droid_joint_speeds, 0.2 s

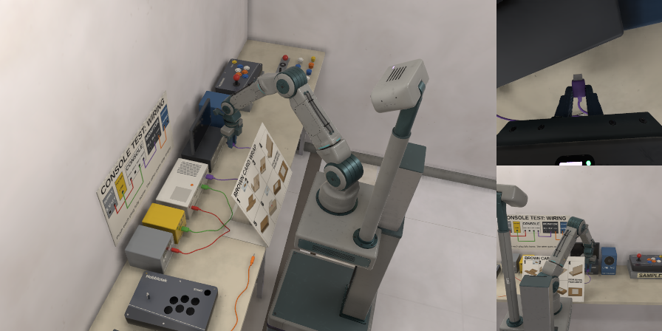R joints 29 45 11 92 -11 44 0, 584 -208 78, 0 0 -100, -23 -97 0, 20. Torso joints 595. Base. Camera 28 1195 1505, 22 -66 -72, -94 -33 1

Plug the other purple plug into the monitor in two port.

[-0.03, 0.06, 0.13, 0.00, -0.15, -0.01, -0.39, 0.91, 0.000, 0.000, 0.000, 0.00]
